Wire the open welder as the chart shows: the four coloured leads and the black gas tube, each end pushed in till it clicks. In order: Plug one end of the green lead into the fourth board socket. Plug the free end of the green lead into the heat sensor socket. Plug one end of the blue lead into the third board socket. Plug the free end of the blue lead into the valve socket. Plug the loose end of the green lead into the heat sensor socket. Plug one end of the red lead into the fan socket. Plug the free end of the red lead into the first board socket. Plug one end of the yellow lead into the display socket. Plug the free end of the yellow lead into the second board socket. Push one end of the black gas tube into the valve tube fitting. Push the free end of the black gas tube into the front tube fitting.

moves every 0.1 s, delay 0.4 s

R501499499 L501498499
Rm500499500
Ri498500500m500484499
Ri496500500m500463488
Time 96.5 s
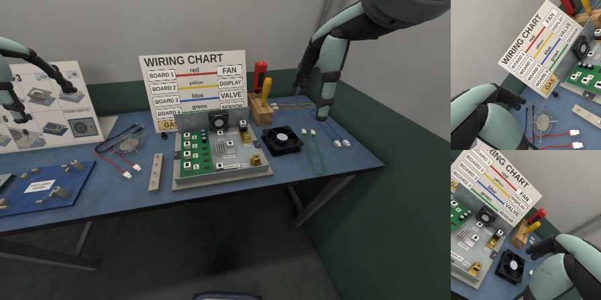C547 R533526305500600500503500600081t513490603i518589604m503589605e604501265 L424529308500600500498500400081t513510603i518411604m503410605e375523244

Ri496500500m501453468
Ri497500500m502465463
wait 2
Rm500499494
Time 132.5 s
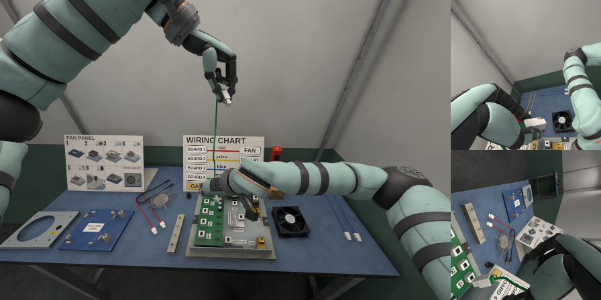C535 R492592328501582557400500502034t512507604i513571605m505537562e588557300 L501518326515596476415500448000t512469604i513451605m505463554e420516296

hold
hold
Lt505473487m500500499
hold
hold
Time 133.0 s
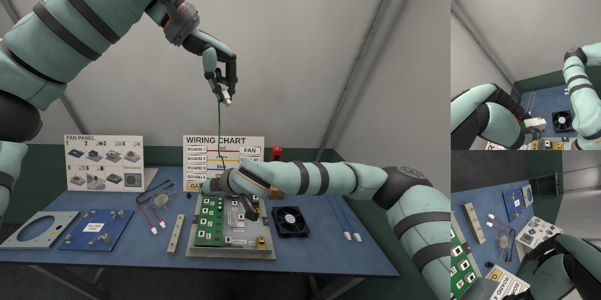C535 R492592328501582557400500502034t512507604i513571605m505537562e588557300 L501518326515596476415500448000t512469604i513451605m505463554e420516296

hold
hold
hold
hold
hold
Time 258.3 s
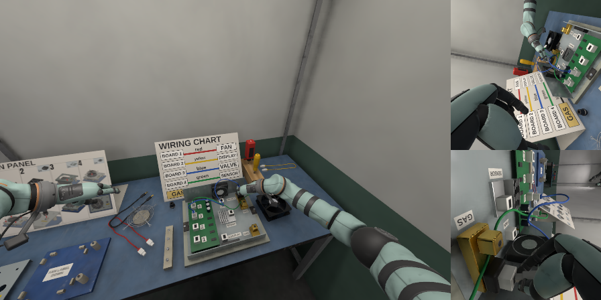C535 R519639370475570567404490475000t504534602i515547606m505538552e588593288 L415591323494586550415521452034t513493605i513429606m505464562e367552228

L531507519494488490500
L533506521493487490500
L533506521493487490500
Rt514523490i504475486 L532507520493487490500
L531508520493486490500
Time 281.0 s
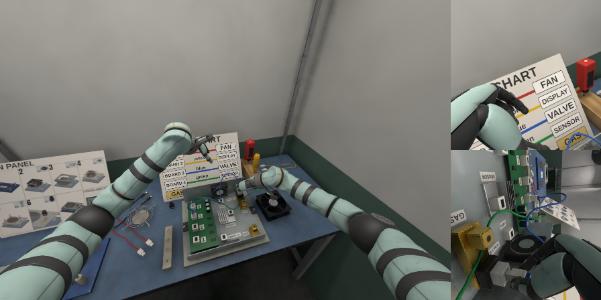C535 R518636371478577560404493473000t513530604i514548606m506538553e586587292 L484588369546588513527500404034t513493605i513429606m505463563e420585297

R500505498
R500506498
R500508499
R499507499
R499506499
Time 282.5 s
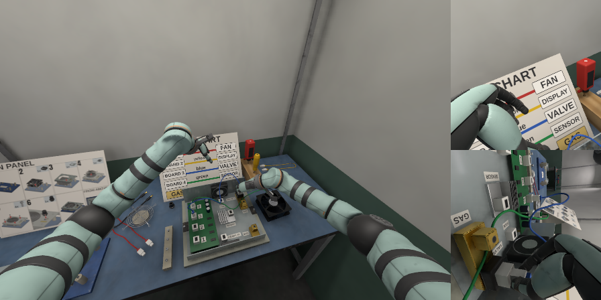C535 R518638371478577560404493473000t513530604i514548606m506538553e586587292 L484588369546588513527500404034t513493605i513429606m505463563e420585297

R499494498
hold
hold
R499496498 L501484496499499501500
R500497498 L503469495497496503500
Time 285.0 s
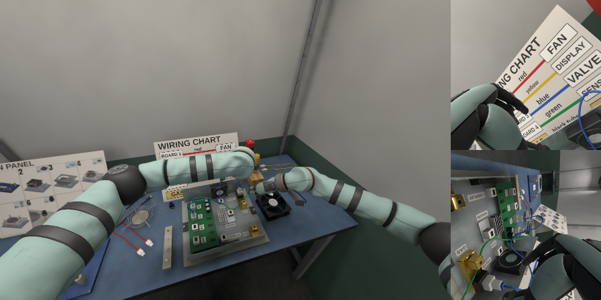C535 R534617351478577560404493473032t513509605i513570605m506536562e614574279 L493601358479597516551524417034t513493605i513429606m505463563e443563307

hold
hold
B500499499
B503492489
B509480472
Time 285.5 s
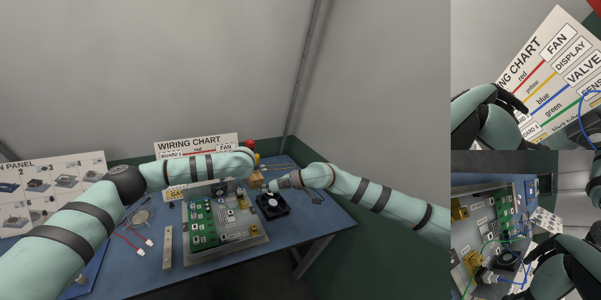C535 R540611348478577560404493473034t513507605i513571605m506537562e618571275 L493601359479597515551524417034t513493605i513429606m505463563e443563307

B513470458
B514466453
B512469458
B508480473
hold
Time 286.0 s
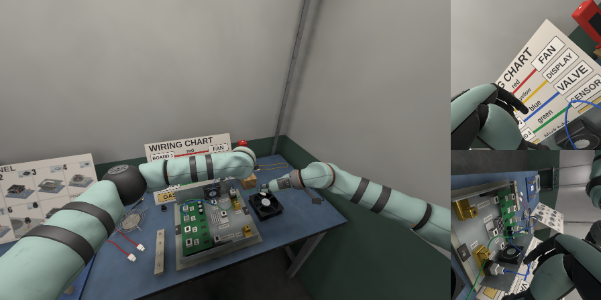C535 R542611349478577560404494473034t513507605i513571605m506537562e621571276 L494601359480597516551524417034t513493605i513429606m505463563e446563308

hold
hold
hold
hold
hold
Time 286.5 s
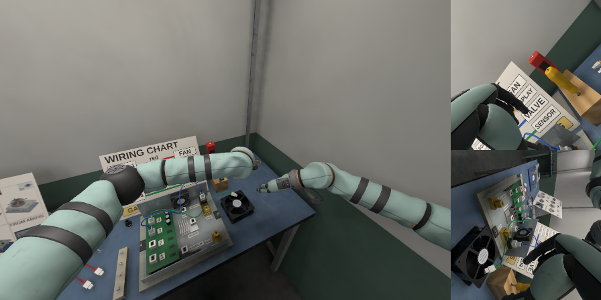C535 R539611348477577560404493473034t513507605i513571605m506537562e616571275 L491601358479596516551525417034t513493605i513429606m505463563e440563307

hold
hold
hold
hold
L498510500500499498500
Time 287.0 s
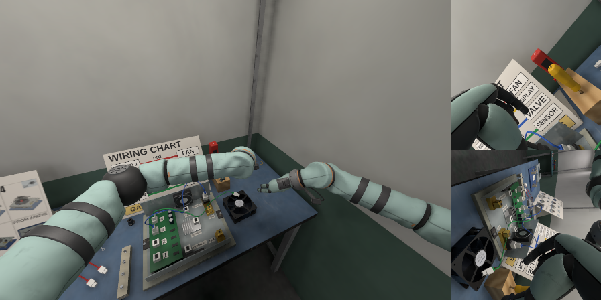C535 R540612348477577560404493473034t513507605i513571605m506537562e617571274 L492601358479596515551524417034t513493605i513429606m505463563e442563307

L497524502501499496500
L496535503501499495500
L495542503501498496500
L494545502501499499500
L495545501500501502500
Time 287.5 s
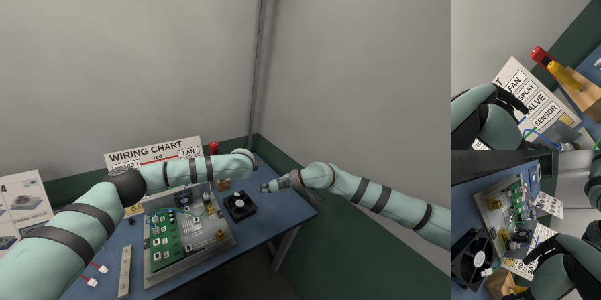C535 R541611348478577560404493473034t513507605i513571605m506537562e618571275 L492607359482597516552523418034t513493605i513429606m505463563e442566307

L497538502500502504500
L498528502500502504500
L499514500500502503500
L499503499500501501500
hold
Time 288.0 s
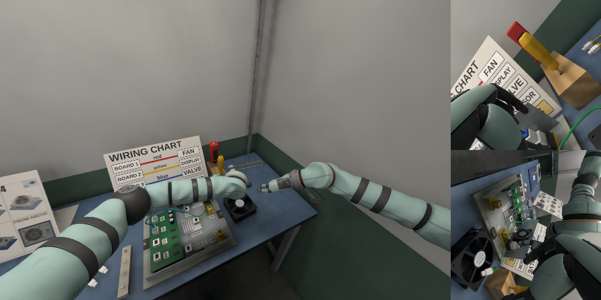C535 R541611348478577560404493473034t513507605i513571605m506537562e618571275 L490631361481597516553524418034t513493605i513429606m505463563e444578303

hold
L498503498t500499500
L498509497t500494500i500504500m500500499e502501499
L498513497t500497500i500502500m500501500
L497514498t500495500i500506500
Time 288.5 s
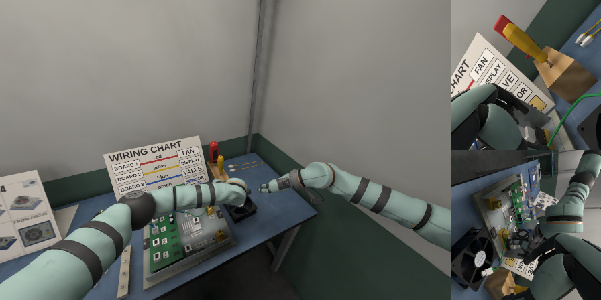C535 R540611348478577560404493473034t513507605i513571605m506537562e618571275 L490635362479596516551525417034t513493605i513429606m505463563e446580303

L497512499t500496500
L497510500i500505500
L497507500t500496500i500505500m500499500
L498505500t500496500i500505500
Lt500496500i500505500
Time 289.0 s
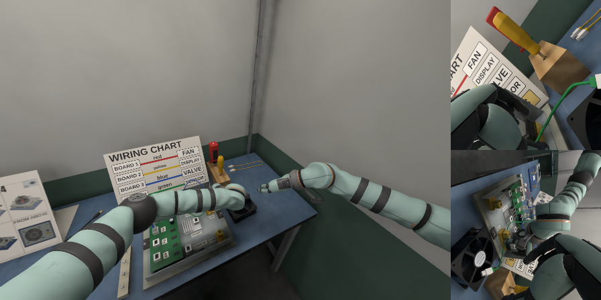C535 R540612348478577560404493473034t513507605i513571605m506537562e618571275 L489642361479596516551525417026t513487605i513434606m505464563e447582302

Lt499500500i500502500
Lt500495499i500506499m500500499
L499499499t500498500i500503500m500501500
Lt500496500i500505500
Lt500496500i500504500m500500501
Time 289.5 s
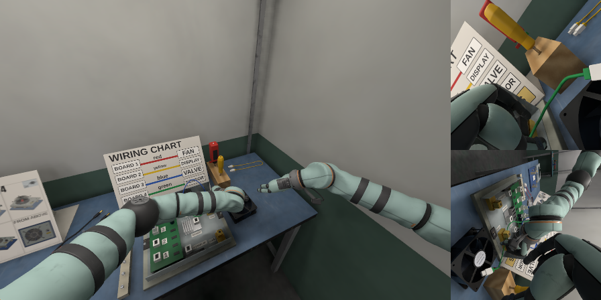C535 R540612348478577560404493473034t513507605i513571605m506537562e618571275 L489645362479596516551525417018t513483605i513440606m505463562e447583301

Lt500496500i500505500
Lt500496500i500505500
Lt499496500i500505500
Lt499496500i500506500
Lt500496500i501506500
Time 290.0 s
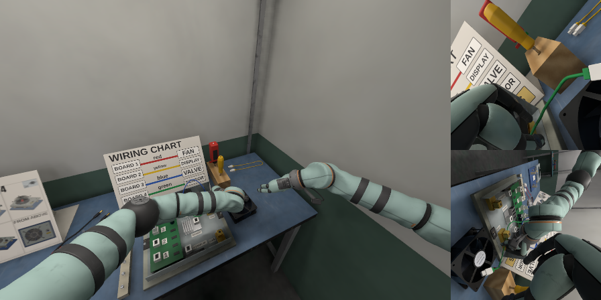C535 R540612348478577560404493473034t513507605i513571605m506537562e618571275 L489646362479596516551525417010t513477604i513447605m505464563e447584301

Lt500496500i501506500
Lt500495500i501505499
Lt500495500
Lt500495500
Lt500495500
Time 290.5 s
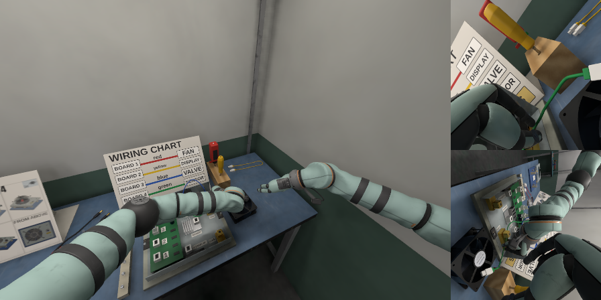C535 R540612348478577560404493473034t513507605i513571605m506537562e618571275 L489646362479596516551525417000t513472604i514455606m505463563e447583301

Lt500497500i499500500
L499495498t501495498i501505498m500500499
L499490496t501490496i502511496m500500497
L499485494t501487495i502513495
L499481493m500500497
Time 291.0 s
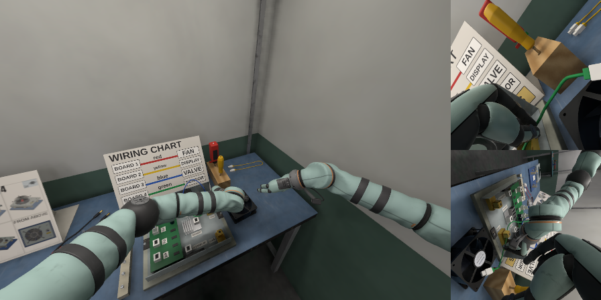C535 R540612348478577560404493473034t513507605i513571605m506537562e618571275 L489646362479596516551525417000t512467605i514456605m505463563e447583301

L498478493500500499500i502512495m500500497
L498476493e490490504
L497476492500500498500m500500497e488489504
L496476490500501497500e485491503
L494476489500501496500m500500497
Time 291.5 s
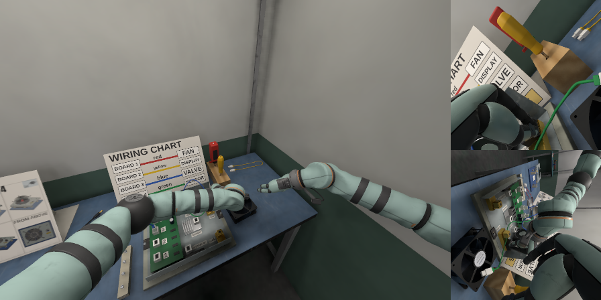C535 R540612348478577560404493473034t513507605i513571605m506537562e618571275 L489637359480597516551524417000t512465604i514458605m505463559e443581302

L493476488500501495500
L491476488500502494500m500500498
L490476489500502493500m500499498
L489477489501502492500
L487477489501502492500
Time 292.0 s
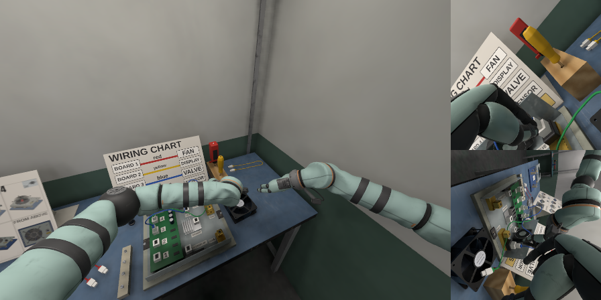C535 R540611348478577560404493473034t513507605i513571605m506537562e618571275 L487625354487598517551521416000t511465604i514458605m505463555e434576303

L485478489500502492500
L484478489500503491500
L483479489501503490500
L483481490501503490500
R492498497 L482482492501503490500
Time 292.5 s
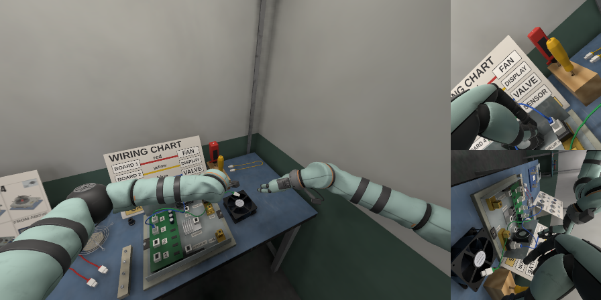C535 R541611348478577560404493473034t513507605i513571605m506537562e618571275 L481612348502598519549515414000t511465604i514458605m505462553e419572301

R480497494500499499500 L481485492500503490500
R467496492499497498500 L480488492500502490500e470493482
R457496491499497498500 L480489492501502490500
R452496489499497498500 L480490492501503490500
R450495488499496498500 L480491492501503490500
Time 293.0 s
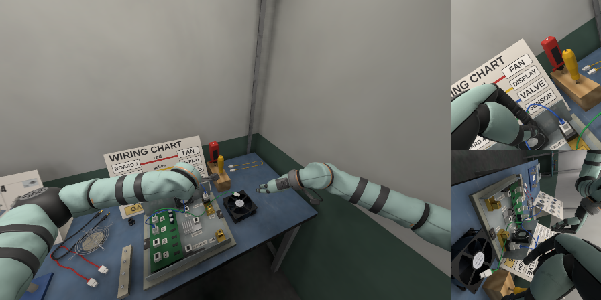C535 R537611347478577560404494472034t513507605i513571605m506537562e617571277 L472603344522596520546508412000t511465604i514458605m505462553e401569294

R449495487498496498500 L482492492500503491500
R449495486498496498500 L485493494500502493500
R450495487499496498500 L490495496501501495500
R452495488499496498500 L496497498500501498500
R456495488499497498500
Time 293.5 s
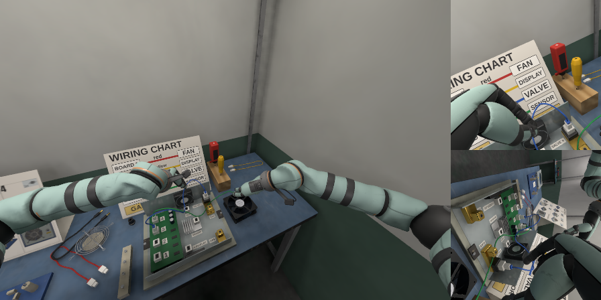C535 R511610342477580556406497466034t513507605i513571605m506537562e604570289 L463598340540589520542501409000t511465604i514458605m505462553e386565281

R464495490499498499500
R476496493500498500500
R490497496
L502498498
R502498498500500500500
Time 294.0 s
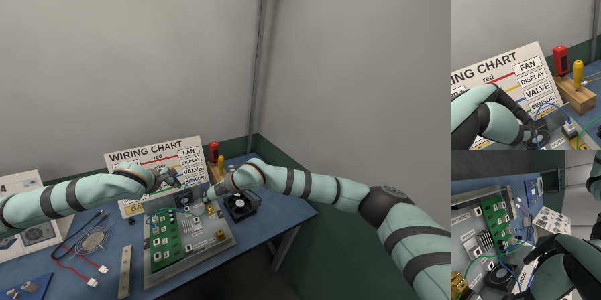C535 R486608335477582552408500460034t513507605i513571605m506537562e585570299 L460597339544588519541499409000t511465604i514458605m505462553e383564277

hold
R501499499
hold
hold
R503499499 L502499499
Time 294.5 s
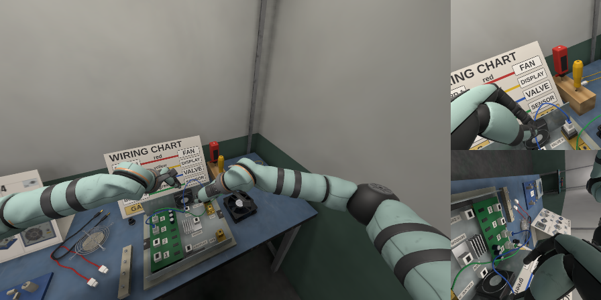C535 R483608335477582552409500459034t513507605i513571605m506537562e582570300 L460597339544588519541499409000t511465604i514458605m505462553e383564277

L503499499
R502498499
hold
L501498499
R501499499
R511499501
R525499503501502501500
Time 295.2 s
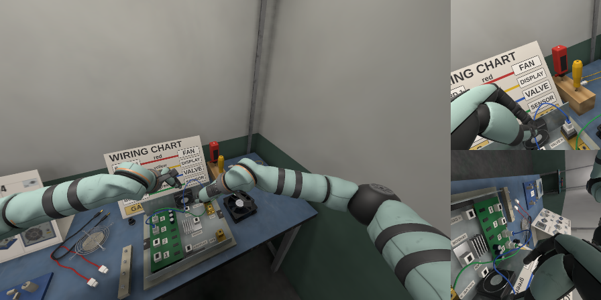C535 R483608335477582552409500459034t513507605i513571605m506537562e583570300 L461597339544588519541499409000t511465604i514458605m505462553e383564277

R538501505501503502500e531500487
R548503508501503502500e537500482 L502499499
R552503510501503503500e538501479 L507505503500499504500t502491496i501509496m500500501
R552502511501504503500 L514514508500498508500t502496499i501503499m500501505
R551502512501504502500 L521523514499496512500t501506500i499492500m500501509
R550502512502504502500 L526529518499495515500t501502500i499495500
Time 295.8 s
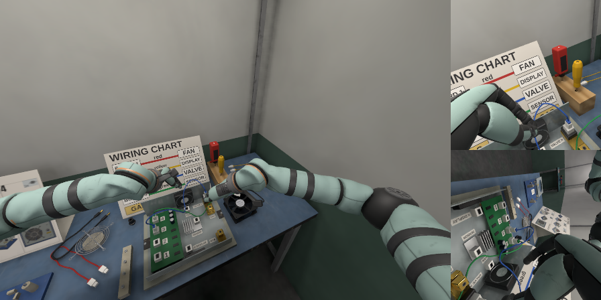C535 R496609337477581554407499462034t513507605i513571605m506537562e596570294 L461597339544588519541499409000t511465604i514458605m505462553e384565277

R550502512502504502500 L529532520499495516500t501506500i499492500
R548502511501503502500 L530532520499495516500t500502500i499496500
R541503509501503501500 L529532519500495517500t500507500i499493500
R532502506501503501500 L529532519500495517500t500503500i500497500
R518501503 L528531520499495516500t500507500i500493500
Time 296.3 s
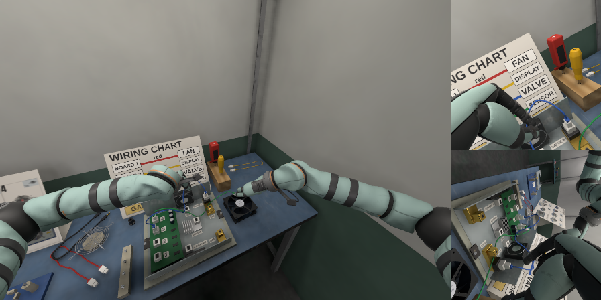C535 R524611344477578558405495469034t513507605i513571605m506537562e613570281 L470609346525595519546506411000t512468604i514453605m505463561e402573293

R505499501 L527531520499495516500t500502500i500498500
L522531516500496513500t500507500i499493500
L516528512501497510500t500503500i499498500
L507524508501499506500t500507500i500493500e531503498
L500520505t500502500i500499500
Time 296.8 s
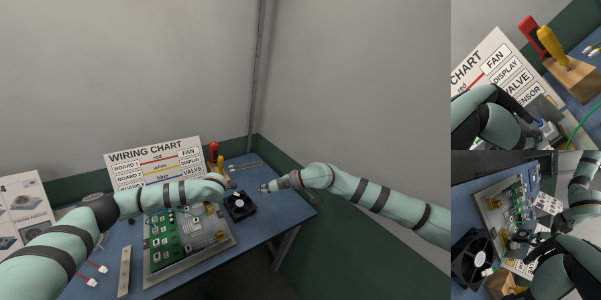C535 R541612349477577560404493473034t513507605i513571605m506537562e618571275 L485628358492598517550518416009t513476604i513445605m505463562e435581302

L496517503t500503500i500497500
L494514501500500499500t500501500i500500501
L496510500i500499500
L497507500
L498503500
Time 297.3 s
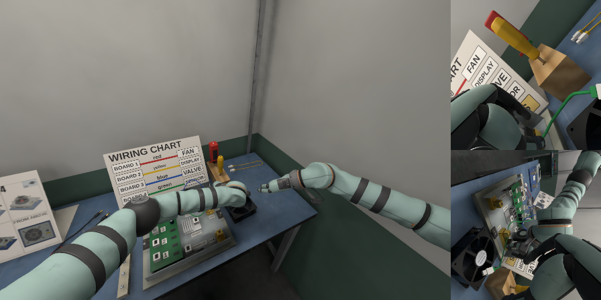C535 R541612349477577560404493473034t513507605i513571605m506537562e618571275 L490642364478596516550525417017t512481604i513440605m505463562e449584300

L499500499
hold
Lt500499500i500501500
Lt500495500i500504500
hold
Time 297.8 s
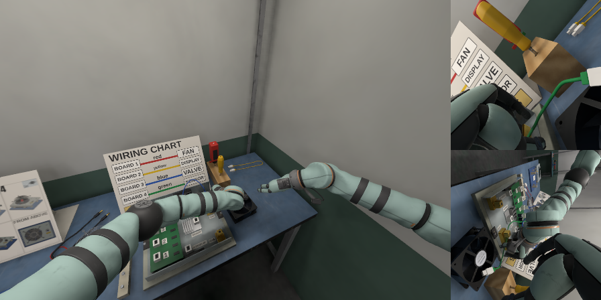C535 R541612349477577560404493473034t513507605i513571605m506537562e618571275 L489647365479596516551525417018t512482604i513439605m505463562e450586300

Li500504500
Lt500496500i500504500
Li500504500
Lt500497500i500504500
Lt500497500i500504500
Lt500497500i500504500
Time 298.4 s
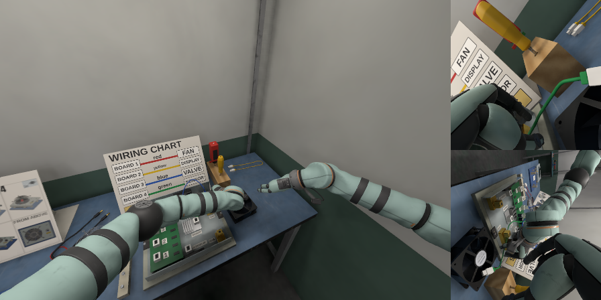C535 R541612349477577560404493473034t513507605i513571605m506537562e618571275 L489647365479596516551525417011t512477604i513444605m505463562e450586300

Lt500496500i500505500
Lt500496500i500505500
Lt500496500i501505500
Lt500496500i501505500
Lt500496500i501505500
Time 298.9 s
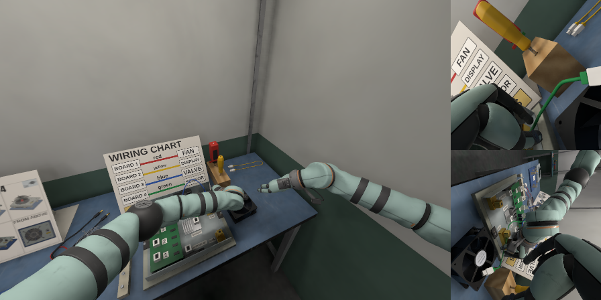C535 R541612349477577560404493473034t513507605i513571605m506537562e618571275 L489647365479596516551525417003t513472604i513450605m505463562e450586300

Lt500496500i501505499
Lt500495500i501506498
Lt500493500i501506498
Lt500495499i500504499
Lt500491497i501509497m500500499
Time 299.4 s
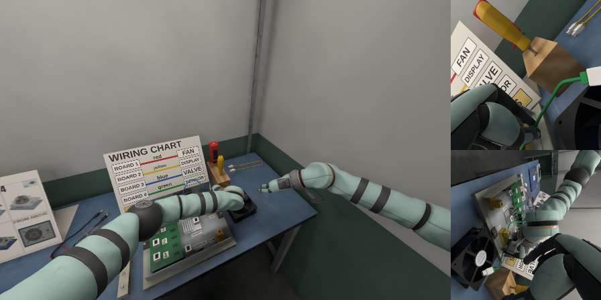C535 R541612349477577560404493473034t513507605i513571605m506537562e618571275 L489647365479596516551525417000t513469605i514455606m505463562e450586300

Lt501487495i502515495m500500497
Lt502483494i503516494
Lm500500497
Li503515494m500500497
hold
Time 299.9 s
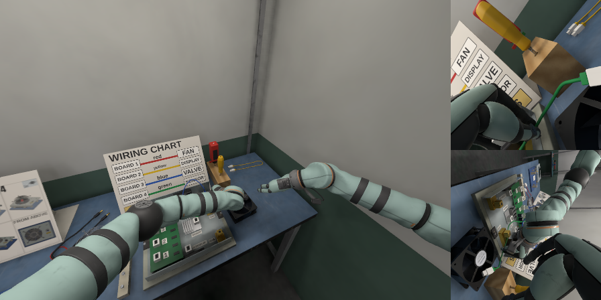C535 R541612349477577560404493473034t513507605i513571605m506537562e618571275 L489647365479596516551525417000t512468606i514456606m505463561e450586300

Lm500500497
L498498499
R498498498 L497498498m500500498
Lm500500498
R498498499
Lm500499498
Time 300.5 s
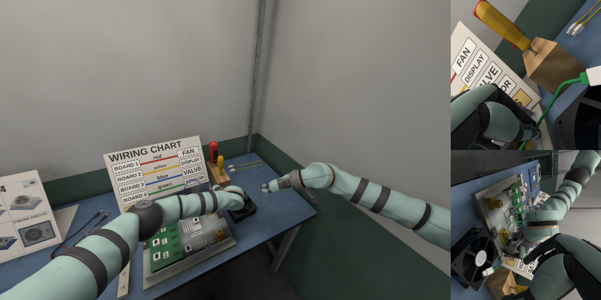C535 R541612349477577560404493473034t513507605i513571605m506537562e618571275 L489647365479596516551525417000t513468606i514456606m505463556e450586300

hold
L499497498
L499492496
L500486494
L500482492
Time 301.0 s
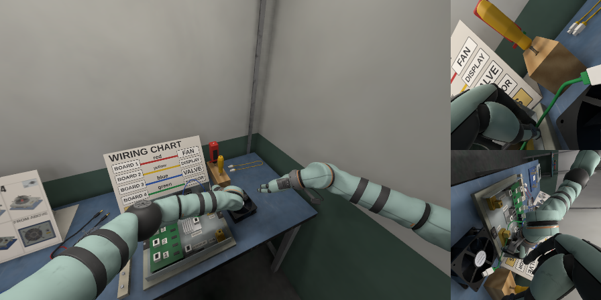C535 R540612349477577560404493473034t513507605i513571605m506537562e618571275 L488647365479596516551525417000t513468606i514456606m505462553e449586300

L499480491
L498480491
L497479492500500499500e490493504
L497478491500501498500e488492504
L496477489500501497500e486494502
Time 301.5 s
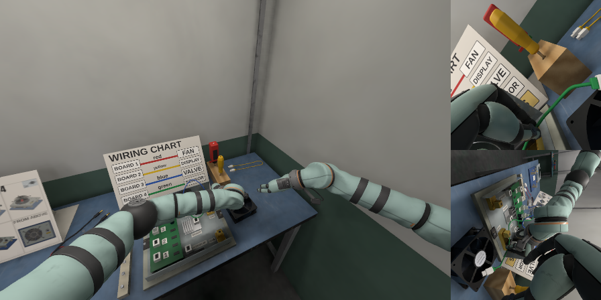C535 R540612349477577560404493473034t513507605i513571605m506537562e618571275 L489640362479596516550525417000t513468606i514456606m505462553e445585300

L494476488500501496500
L493476488500501496500
L492477489500501495500
L492476489501501494500
L491476488501502494500
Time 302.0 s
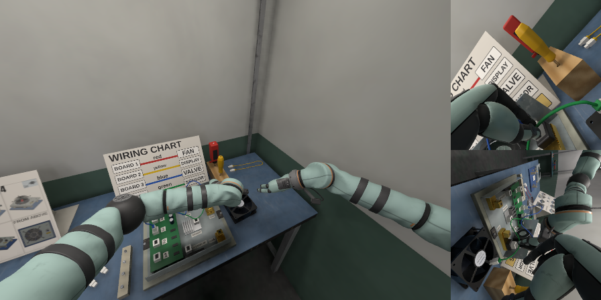C535 R540612349477577560404493473034t513507605i513571605m506537562e618571275 L487629357484597517550523417000t513468606i514456606m505462553e436582302

L489477488500502493500
L488479488500502492500e476491497
L487479488500502492500
L485479489501503491500
L484481490501503491500
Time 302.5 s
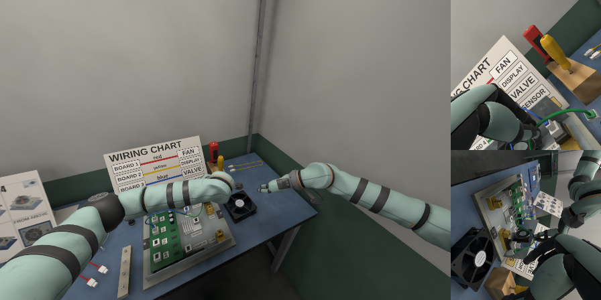C535 R540612349477577560404493473034t513507605i513571605m506537562e618571275 L483616351496598519550518415000t513468606i514456606m505462553e425579300

L483482490500503491500
R495498498 L482484490500503490500
R483497495500499499500 L483486491501503490500
R470496492500498499500 L482488491501502491500
R459495489499497498500 L481489492500502491500
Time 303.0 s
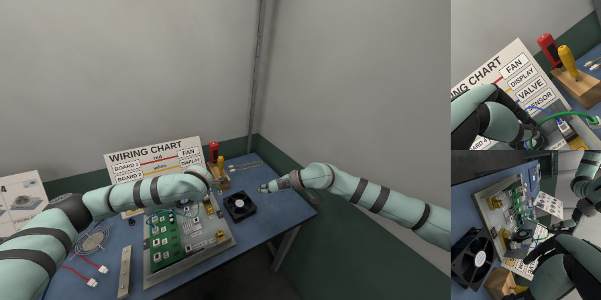C535 R541612349477577560404493473034t513507605i513571605m506537562e618571275 L476606345514597520547511413000t513468606i514456606m505462553e409575296

R452495486498496497500 L480490492500503490500
R449495485499496498500 L480490492501503490500
R450495485499496498500 L482491493501503491500
R451495486499496498500 L485493494501502493500
R452496487499496498500 L490494495500501495500
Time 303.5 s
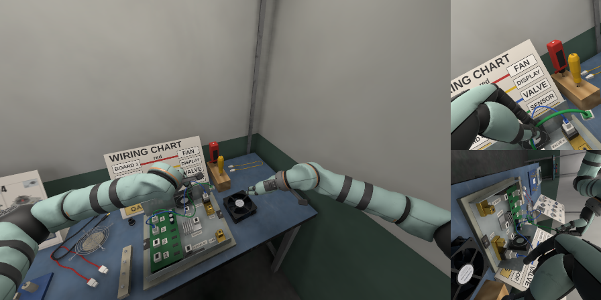C535 R523611344477578558405495469034t513507605i513571605m506537562e611570283 L467600341533592520544504410000t513468606i514456606m505462553e393573285

R451496487499496498500 L496497497500501498500
R453495488499497498500
R461495491499498499500
R473496494499498500500
R488497496 L501498498
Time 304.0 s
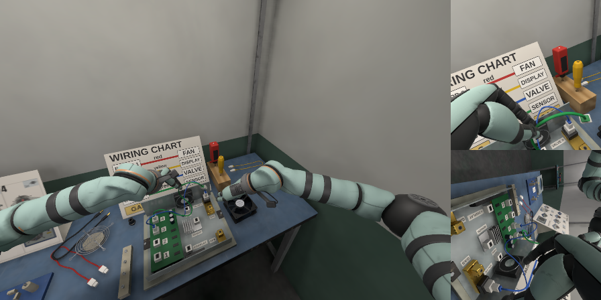C535 R496610337476581554408499462034t513507605i513571605m506537562e593570296 L460597339544588520541500409000t513468606i514456606m505462553e384571276

hold
R502498498501500500500
hold
hold
hold
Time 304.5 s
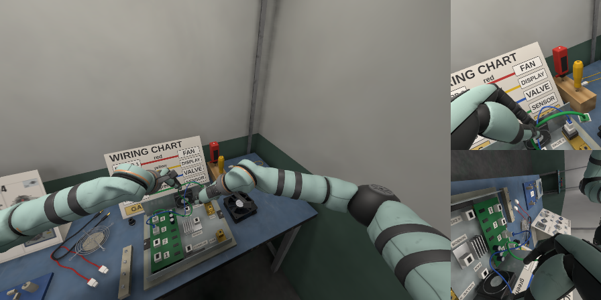C535 R483609334476582552409499459034t513507605i513571605m506537562e583570300 L460597338544588520541500409000t513468606i514456606m505462553e385571276

hold
R502499499 L502498499
hold
hold
hold
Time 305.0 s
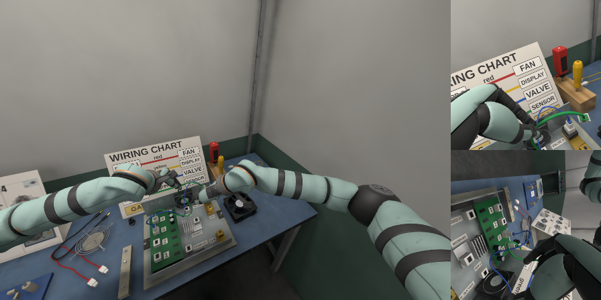C535 R483609334476582553409500459034t513507605i513571605m506537562e583570300 L460597338544588520541500409000t513468606i514456606m505462553e384571276

R501497499501496498500
R502495500502491496500
R502493501504488495500
R501492502505486494500
R501493501505485494500
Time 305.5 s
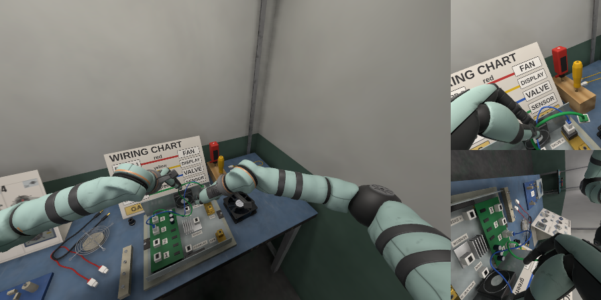C535 R484609334476582553410501457034t513507605i513571605m506537562e583569300 L461597338544588520541500409000t513468606i514456606m505462553e385571276

R502492501505485493500
R503492502505485493500
R502492502504486493500
R502492501504486493500
R502493501505485493500
